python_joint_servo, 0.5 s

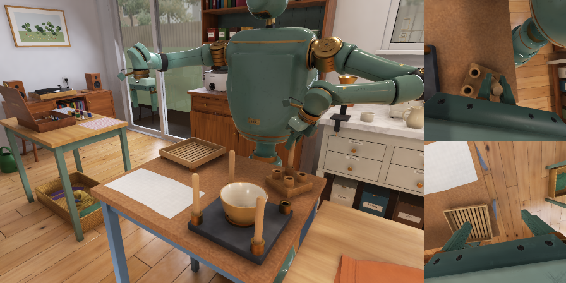R joints 69 69 -59 108 127 -124 79, 422 -383 1089, 0 0 -100, 0 -100 0, 110. L joints 47 73 -65 138 107 -82 -25, 264 210 994, -12 -39 -91, -96 29 0, 17. Torso joints 414. Base. Camera 1102 479 1334, -75 -55 -36, -59 81 -1
right.servo_j([1.201, 1.204, -1.023, 1.876, 2.223, -2.171, 1.379])
right.gripper.move(0.110)
left.servo_j([0.812, 1.277, -1.127, 2.404, 1.876, -1.423, -0.438])
left.gripper.move(0.017)
torso.move(0.414)
base.move(0.000, 0.000, 0.000)

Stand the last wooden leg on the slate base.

right.servo_j([1.201, 1.203, -1.024, 1.875, 2.223, -2.172, 1.379])
left.servo_j([0.946, 1.295, -1.070, 2.434, 2.075, -1.546, -0.348])
left.gripper.move(0.000)
